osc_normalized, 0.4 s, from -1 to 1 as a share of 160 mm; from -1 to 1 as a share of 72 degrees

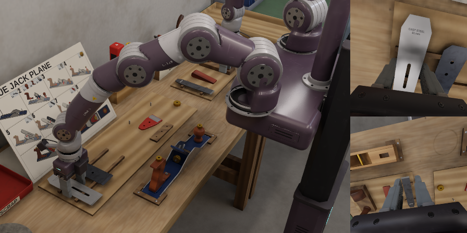R 320 -256 1016, 0 0 -100, 0 100 0, 28. L 473 425 878, 0 0 -100, 0 -100 0, 51. Base. Camera -217 1101 1836, 38 -71 -59, -86 -51 5

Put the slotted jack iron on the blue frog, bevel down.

[0.000, 0.000, 0.000, 0.000, 0.000, 0.000, 0.41, -0.059, -0.107, 0.240, -0.020, 0.020, -0.179, 0.14, 0.000, 0.000, 0.000]
